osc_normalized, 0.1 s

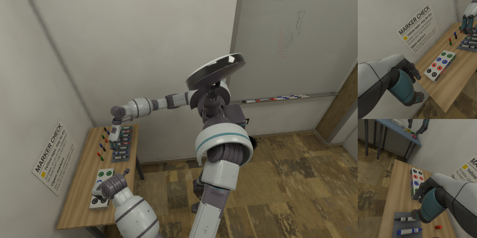R 623 -212 974, 0 0 -100, 39 92 0, 31, tips 22 33 154, 34 83 155, 9 84 154. L 579 226 1086, 1 1 -100, -94 34 0, 40, tips 21 -28 153, 34 -88 154, 9 -88 154. Base. Camera 189 689 2056, -1 -72 -69, -100 6 -5

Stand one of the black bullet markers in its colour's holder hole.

[0.011, -0.008, -0.060, 0.000, 0.001, 0.111, 0.48, 0.000, 0.000, 0.000, 0.000, 0.000, 0.000, 0.000, 0.000, 0.000, 0.000, 0.000, 0.000, 0.000, 0.000, 0.000, 0.33, 0.000, 0.000, 0.000, 0.000, 0.000, 0.000, 0.000, 0.000, 0.000, 0.000, 0.000, 0.000]
